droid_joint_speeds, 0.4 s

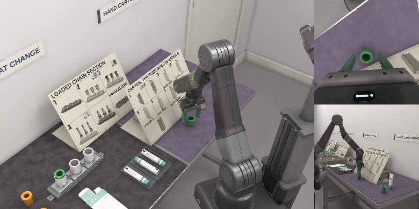R joints 86 41 94 0 44 -3, 23 -468 56, 0 0 -100, 99 12 0, 69. Torso joints 501. Base. Camera 669 663 1307, -28 -69 -67, -93 37 2

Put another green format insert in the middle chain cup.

[0.00, 0.00, 0.00, 0.00, 0.00, 0.01, 0.74, 0.000, 0.000, 0.000, 0.000]
